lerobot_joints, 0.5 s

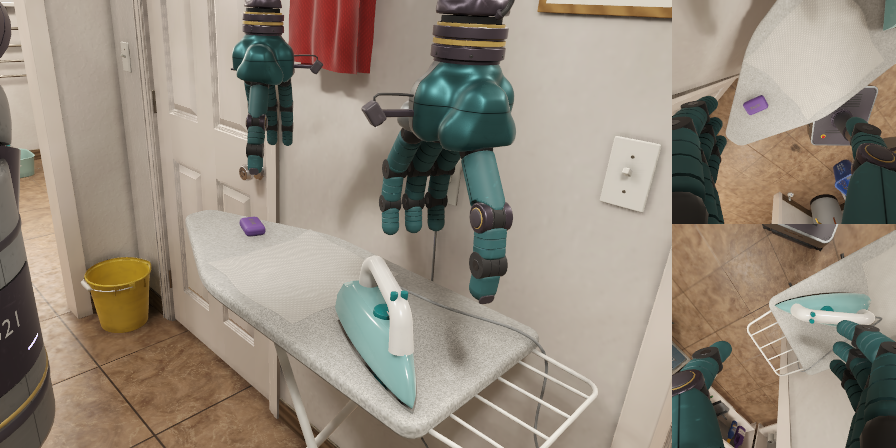R joints -18 51 5 81 -27 59 -70, 741 64 1135, 0 0 -100, -31 95 0, 170, tips 0 -103 232, 37 95 234, 0 95 234, -37 95 234. L joints 10 12 -31 120 -15 37 61, 424 555 1125, 0 0 -100, 0 -100 0, 202, tips 0 120 232, 37 -117 234, 0 -117 234, -37 -117 234. Torso joints 244. Camera 611 -591 1427, -2 92 -38, 100 4 4
{"right_j1.pos": -18.0, "right_j2.pos": 51.2, "right_j3.pos": 5.4, "right_j4.pos": 80.6, "right_j5.pos": -26.9, "right_j6.pos": 58.9, "right_j7.pos": -70.2, "right_grip.pos": 84, "right_thumb_x.pos": 0.0, "right_thumb_y.pos": -103.0, "right_thumb_z.pos": 232.0, "right_index_x.pos": 36.8, "right_index_y.pos": 95.2, "right_index_z.pos": 234.4, "right_middle_x.pos": 0.0, "right_middle_y.pos": 95.2, "right_middle_z.pos": 234.4, "right_ring_x.pos": -36.8, "right_ring_y.pos": 95.2, "right_ring_z.pos": 234.4, "left_j1.pos": 10.2, "left_j2.pos": 12.3, "left_j3.pos": -31.0, "left_j4.pos": 120.0, "left_j5.pos": -14.8, "left_j6.pos": 37.2, "left_j7.pos": 61.0, "left_grip.pos": 100, "left_thumb_x.pos": 0.0, "left_thumb_y.pos": 119.6, "left_thumb_z.pos": 231.8, "left_index_x.pos": 36.8, "left_index_y.pos": -116.9, "left_index_z.pos": 234.5, "left_middle_x.pos": 0.0, "left_middle_y.pos": -116.9, "left_middle_z.pos": 234.5, "left_ring_x.pos": -36.8, "left_ring_y.pos": -116.9, "left_ring_z.pos": 234.5, "t1.pos": 244.3}

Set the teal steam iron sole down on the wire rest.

{"right_j1.pos": -16.9, "right_j2.pos": 52.5, "right_j3.pos": 9.7, "right_j4.pos": 82.1, "right_j5.pos": -31.1, "right_j6.pos": 58.0, "right_j7.pos": -85.3, "right_grip.pos": 66, "right_thumb_x.pos": 0.0, "right_thumb_y.pos": -87.1, "right_thumb_z.pos": 231.3, "right_index_x.pos": 36.9, "right_index_y.pos": 70.5, "right_index_z.pos": 234.4, "right_middle_x.pos": 0.0, "right_middle_y.pos": 70.5, "right_middle_z.pos": 234.4, "right_ring_x.pos": -36.9, "right_ring_y.pos": 70.5, "right_ring_z.pos": 234.4, "left_j1.pos": 10.2, "left_j2.pos": 12.2, "left_j3.pos": -31.0, "left_j4.pos": 120.1, "left_j5.pos": -14.9, "left_j6.pos": 37.2, "left_j7.pos": 61.1, "left_grip.pos": 100, "left_thumb_x.pos": 0.0, "left_thumb_y.pos": 119.6, "left_thumb_z.pos": 231.8, "left_index_x.pos": 36.8, "left_index_y.pos": -116.9, "left_index_z.pos": 234.5, "left_middle_x.pos": 0.0, "left_middle_y.pos": -116.9, "left_middle_z.pos": 234.5, "left_ring_x.pos": -36.8, "left_ring_y.pos": -116.9, "left_ring_z.pos": 234.5, "t1.pos": 244.3}
